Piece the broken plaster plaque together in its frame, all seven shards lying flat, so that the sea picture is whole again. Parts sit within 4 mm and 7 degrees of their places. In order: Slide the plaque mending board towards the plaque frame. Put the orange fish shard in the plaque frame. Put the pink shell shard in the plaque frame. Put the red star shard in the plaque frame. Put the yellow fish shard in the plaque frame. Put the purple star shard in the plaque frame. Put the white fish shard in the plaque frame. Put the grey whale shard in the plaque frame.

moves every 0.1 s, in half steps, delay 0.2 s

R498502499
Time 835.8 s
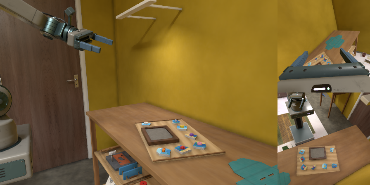C510 R471488434593535487477528407110e365439376

hold
R503504504500498500500
R509510513502496501500
R517516524503494504500
R525524535504492506500
R530532542505490507500e530488551
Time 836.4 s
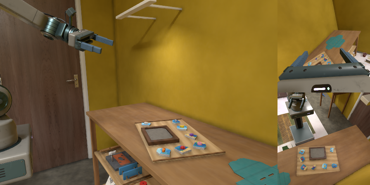C510 R472488435593535489478529407110e366438378

R536538549505486507500e534488557
R541542557504484509500e535488567
R543548562506484510500e535488581
R543554566505482512500e534492591
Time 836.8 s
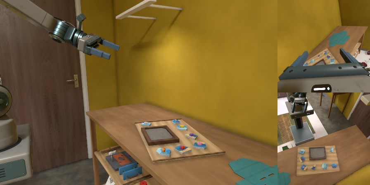C510 R479494444592540496483531406110e370436386

R542558568505480512500e533496599
R542560568503480513500
R540560567503480513500
R535560565502480514500e521516618
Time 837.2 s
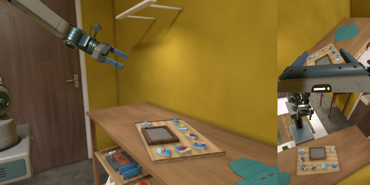C510 R488505457588547508491533406110e377434402

R527558561499480515500e513524621
R521552560495478513500e504532625
R515548555495480515500e502538624
R509542549492480516500e494544623
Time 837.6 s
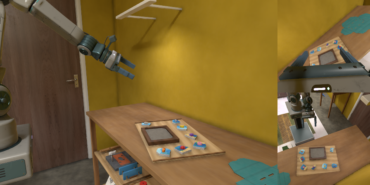C510 R496516471581555520501533406110e381437424

R502534546490482515500e488550617
R494528542487482513500e482558612
R487520538485484512500e478562605
R480514535484486514500e474564596
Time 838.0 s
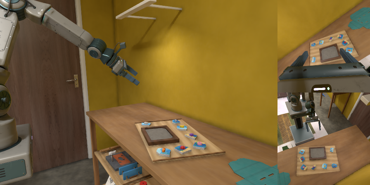C510 R499525481571564527511528405110e379445446

R473508531482490513500e472564587
R469504529481492511500e473564576
R466500528482492509500e471564566
R466496523482492509500e475562559
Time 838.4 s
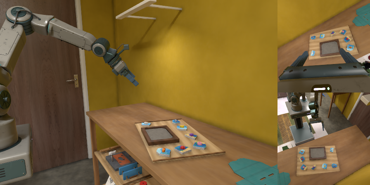C510 R495528489562574526518519403110e373456465

R466494519485496508500e477556549
R467494517486498506500e481548542
R469496513488498505500e484542532
R474494512489498504500e489534526
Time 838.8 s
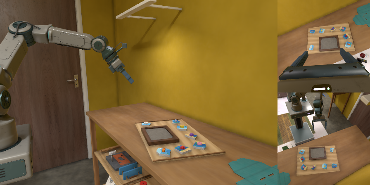C510 R489527494556580519522508403110e366468476

R480496508492498503500e495526518
R487498504e501516512
hold
hold
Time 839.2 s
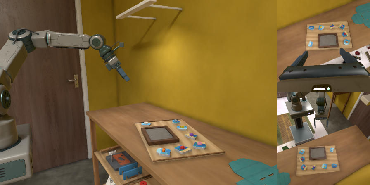C510 R484526497554583513523501403110e362474481

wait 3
R497502496
hold
R496500498
hold
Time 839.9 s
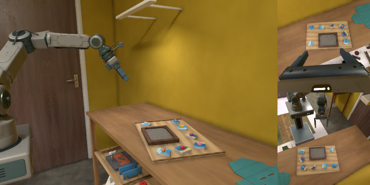C510 R483526497554583513523501403110e362475482

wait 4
R501494494
R505486487499496502500
R518484469498486508500
R530494450495478513500
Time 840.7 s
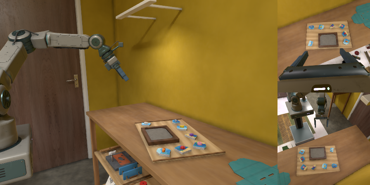C510 R483525496554583513523501403110e362475481

R543518432494472517500
R551544425493466519500
R557564423493464519500
R559574422491464518460
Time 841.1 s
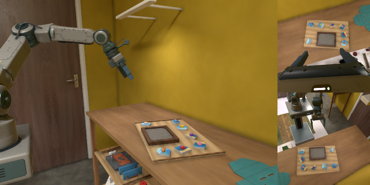C510 R489524488545588517536500407110e372467476

R555576422489466517460e624520482
R552576423489466517469e620532484
R550578420487464516500e618542483
R550580420486464515500
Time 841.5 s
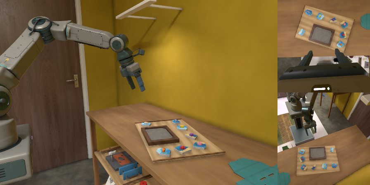C510 R501538473528594520558500418070e396465469

R547578421486464515500
R545574424485466512500
R545574420483466512500
R545578420483466512500
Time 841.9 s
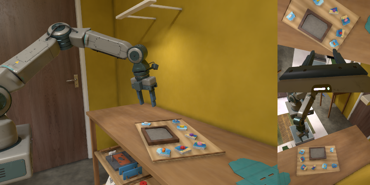C510 R512554457513598516576501435061e418473465

R546578418484466510500
R545576424483468507500
R533574443487474504500
R522576466490484502500
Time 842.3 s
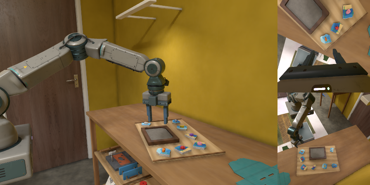C510 R522569441501600506589502455061e436485459

R512576486496492500500e527558500
R504574496
R500572500
R498568499
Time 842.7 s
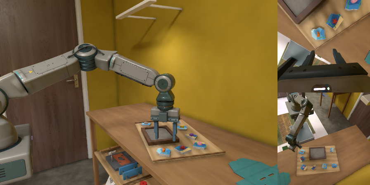C510 R527584433498600499595501467061e445497456

R496552498
R496534498
R496516500
hold
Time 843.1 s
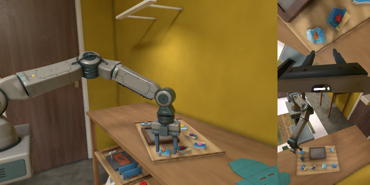C510 R527598433498600499595501468061e447505456

hold
hold
R498510499
R498522499
R498528499
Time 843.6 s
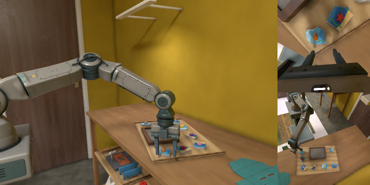C510 R527600433499600499595501468061e447505456

R498522499
R496514498
R496508498
R498504499
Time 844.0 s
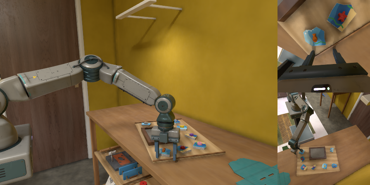C510 R527604433499600499595501468061e448508456

hold
R498500499500500500481
hold
hold
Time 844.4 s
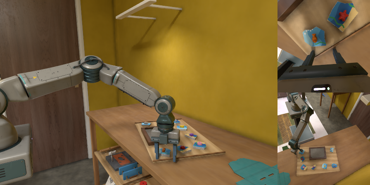C510 R527605433499600499595501468061e448508456

hold
hold
R495500497
R489502495500494500500
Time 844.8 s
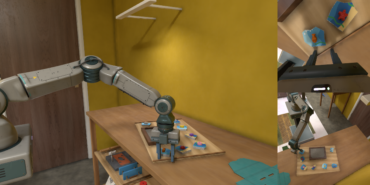C510 R527605433499600499594501466045e448508456

R479502487500490500500
R471502483500488500500
R466502478499484502500
R464502477499482502507
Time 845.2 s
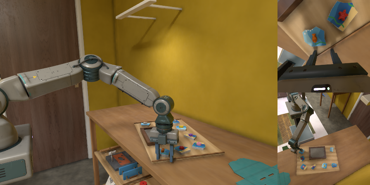C510 R525605432499600499594501467045e448507457

R462502478499480502500
R460502482499480502500
R463500484499482502500
R470500485501484503500
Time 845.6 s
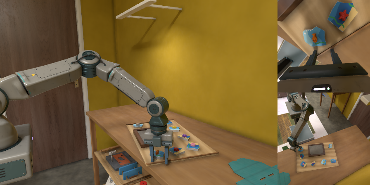C510 R519605428500600499596500474046e446503458

R478500486501486503500
R485500490
R489500495
hold
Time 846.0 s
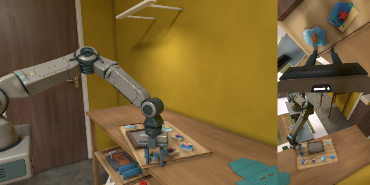C510 R514605425500600499598500479046e444499458

hold
R496500500499492502515
hold
hold
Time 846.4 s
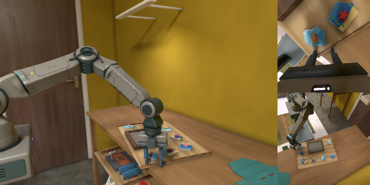C510 R514605425500600499598500480046e444498457

hold
R499498497
R498490499
R497476501503500499500
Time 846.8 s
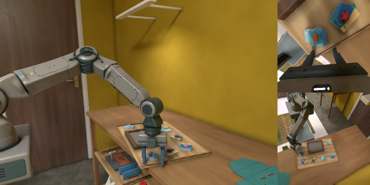C510 R514605425499600499598501483061e444499458

R495462509512502499500e492474494
R495452515520502497466
R495462522530502495500
R495476529538502492500
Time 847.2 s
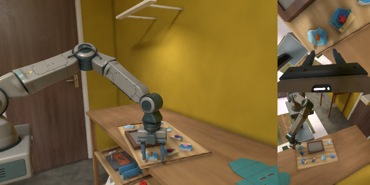C510 R513599427499600503598501482061e443495457

R491490531540502491500
R489496530538502492500
R490500529535502493500
R495502524532502494500
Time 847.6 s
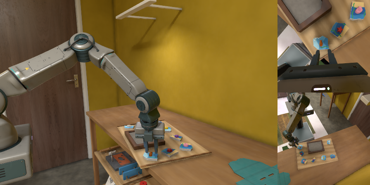C510 R512595433505596528598500481027e443486449

R496502516522502496500
R495502509
R497502505504500500500
hold
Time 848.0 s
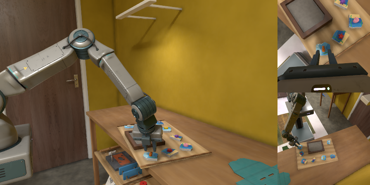C510 R511595437509589545598500480027e446483441

R499502497
hold
hold
R498508504
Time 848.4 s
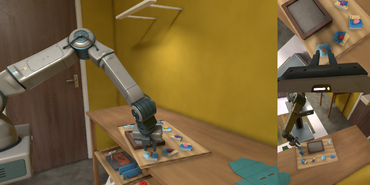C510 R511595438509588546598501480027e446483441

R500516509498500499500
R500524513
R499524511
R499522506
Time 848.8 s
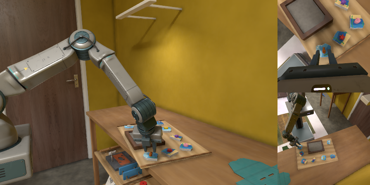C510 R512597439509589545598500480027e446484441

R500516504
R499512502
R500506500
hold
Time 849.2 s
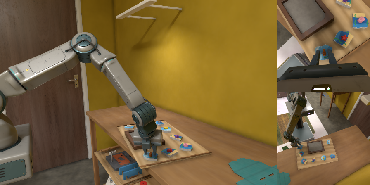C510 R512601440509589545598500480027e447487442

hold
R498500499501500498473
hold
hold
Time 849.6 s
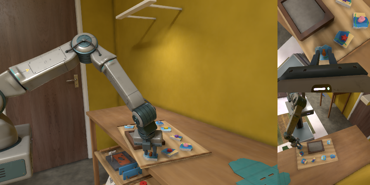C510 R512601440509589545598500480024e448487442

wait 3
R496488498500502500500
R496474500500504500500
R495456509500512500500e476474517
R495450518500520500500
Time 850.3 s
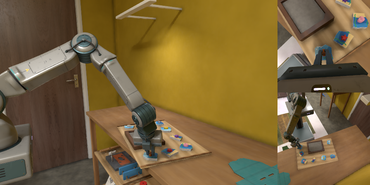C510 R512601440510589545598500480012e447487442

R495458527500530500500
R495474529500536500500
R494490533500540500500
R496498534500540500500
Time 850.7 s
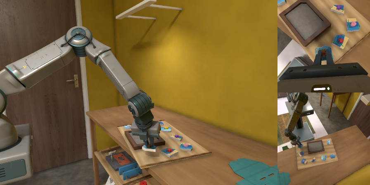C510 R511592443515589544594500467013e441479446

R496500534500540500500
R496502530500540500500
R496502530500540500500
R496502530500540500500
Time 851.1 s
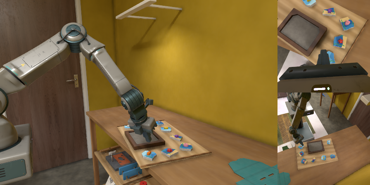C510 R511590450527589538582500442000e434476451

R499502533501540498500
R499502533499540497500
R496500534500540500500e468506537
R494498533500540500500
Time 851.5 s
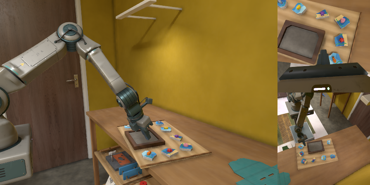C510 R510590456536589529562500422000e428474457

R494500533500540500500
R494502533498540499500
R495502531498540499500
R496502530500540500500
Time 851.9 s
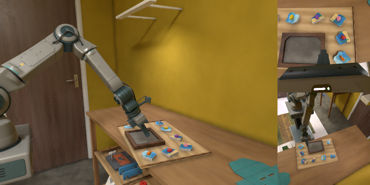C510 R509590462542589519541500409000e421474464

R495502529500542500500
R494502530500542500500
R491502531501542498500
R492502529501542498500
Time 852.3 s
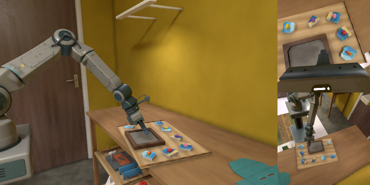C510 R509590469546589505511500401000e414480473

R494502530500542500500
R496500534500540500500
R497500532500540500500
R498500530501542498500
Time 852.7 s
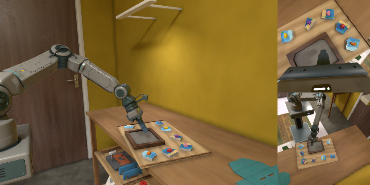C510 R507590476545589492482500402000e402495488

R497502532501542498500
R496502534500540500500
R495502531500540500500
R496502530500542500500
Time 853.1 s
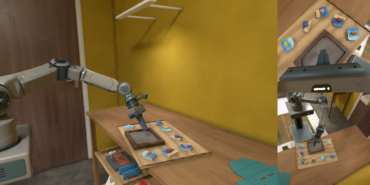C510 R506590483542588479455500410000e397511494

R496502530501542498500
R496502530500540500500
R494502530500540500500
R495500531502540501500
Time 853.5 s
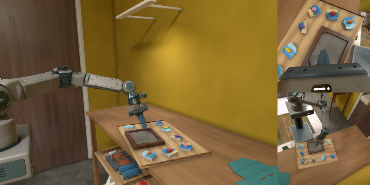C510 R505590490534588468432500427000e400521495

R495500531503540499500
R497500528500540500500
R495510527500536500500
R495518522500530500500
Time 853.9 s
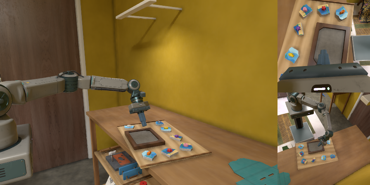C510 R504590497524588460414500448000e408526492

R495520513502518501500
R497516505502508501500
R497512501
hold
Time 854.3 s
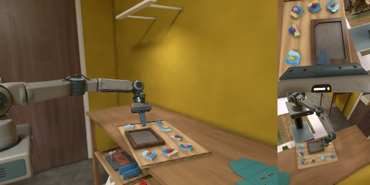C510 R504593502515588455405500467000e419530487

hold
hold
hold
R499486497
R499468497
